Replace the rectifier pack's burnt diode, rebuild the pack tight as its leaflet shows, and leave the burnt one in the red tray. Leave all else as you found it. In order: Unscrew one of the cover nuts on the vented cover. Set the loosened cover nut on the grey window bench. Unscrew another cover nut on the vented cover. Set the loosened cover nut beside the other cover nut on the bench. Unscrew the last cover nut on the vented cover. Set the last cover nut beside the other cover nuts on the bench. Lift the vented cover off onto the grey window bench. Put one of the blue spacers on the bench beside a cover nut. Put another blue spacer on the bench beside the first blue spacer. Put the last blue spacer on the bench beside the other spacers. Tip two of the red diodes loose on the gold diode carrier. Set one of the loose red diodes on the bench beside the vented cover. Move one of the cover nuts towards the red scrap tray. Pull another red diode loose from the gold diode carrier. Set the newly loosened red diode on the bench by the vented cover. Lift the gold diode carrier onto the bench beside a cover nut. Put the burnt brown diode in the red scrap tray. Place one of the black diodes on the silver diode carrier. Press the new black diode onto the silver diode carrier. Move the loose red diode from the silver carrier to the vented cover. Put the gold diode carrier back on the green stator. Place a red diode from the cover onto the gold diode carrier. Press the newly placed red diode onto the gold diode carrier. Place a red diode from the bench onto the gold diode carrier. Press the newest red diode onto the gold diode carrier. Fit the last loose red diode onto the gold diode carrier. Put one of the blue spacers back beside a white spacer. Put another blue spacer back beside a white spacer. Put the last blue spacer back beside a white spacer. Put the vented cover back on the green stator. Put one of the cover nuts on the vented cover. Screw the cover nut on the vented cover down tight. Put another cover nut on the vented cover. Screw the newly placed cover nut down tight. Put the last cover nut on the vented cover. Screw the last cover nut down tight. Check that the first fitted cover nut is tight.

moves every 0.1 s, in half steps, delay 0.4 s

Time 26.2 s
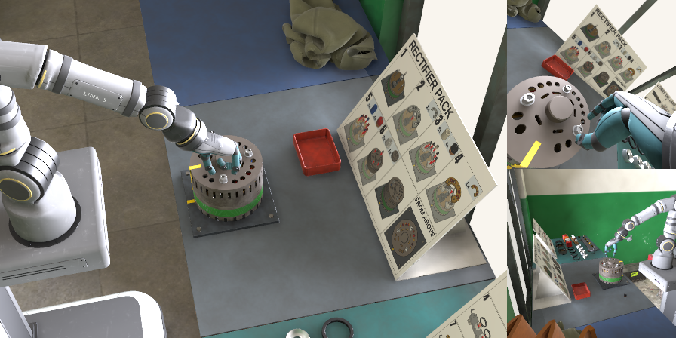C549 R477781487501600501600499499021t513516605i513564606m505536567e377705484

hold
Rt500503501i500498501m500500499
R502500500500512500500
R502502500500528500500t500502501m500497500
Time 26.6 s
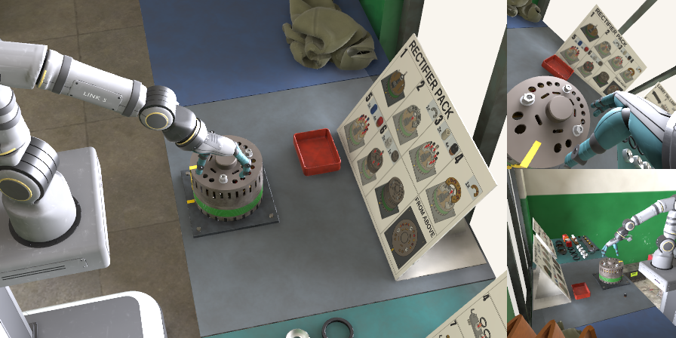C549 R477781487501600501600499499081t512490604i519589604m505582606e377705483

R502502500500550500500t500505501i500495501m500494501
R500500500500564500500t500507500i500492500m500492500
R500500500500574500500t500512500i500489500m500488500
R502500500500576500500t500502500i500501500m500499500
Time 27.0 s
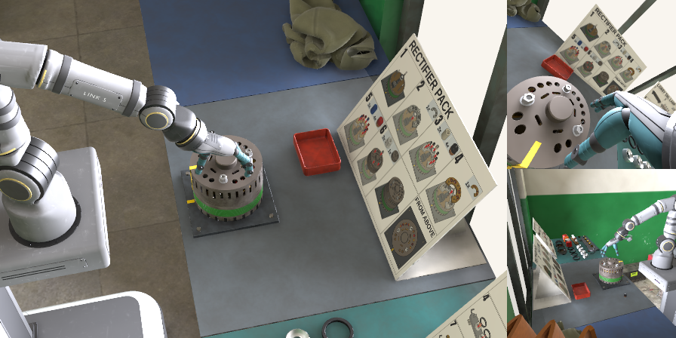C549 R477782487501600501600499497081t512491604i520588605m506588605e377705484

R502500500500576500500t500509500i500497500m500496500
R502500498500576498500t500503500i500496500m500496500
R502500498500578498500t500509500i500491500m500489500
R504500500500576498500t500511500i500491500m500488500
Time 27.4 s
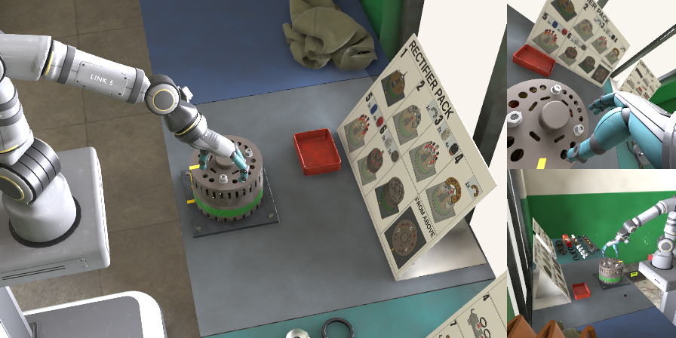C549 R476782487500600501592500462067t513499605i520579606m506579605e378705488

R502500500500564500500t500511500i500490500m500488500
R502502500500548500500t500510500i500491500m500489500
R500502498500526500500t500508500i500490500m500495500
Rt500503500i500494500m500496500
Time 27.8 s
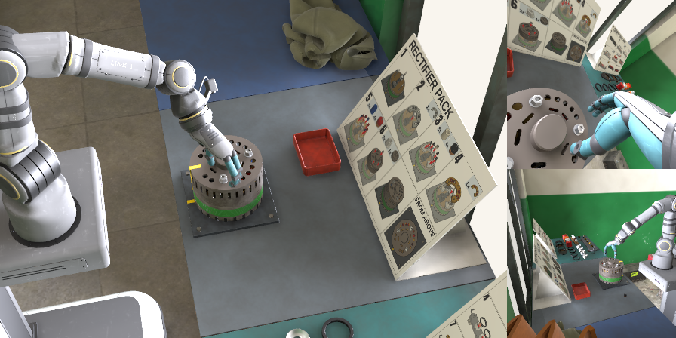C549 R476782487501600500563500423055t513506605i520574606m506573605e388705484

Ri500497499
Rt500506499i500495499m500495499
Rt500502500i500498500m500499500
Rt500502500i500498500m500498500
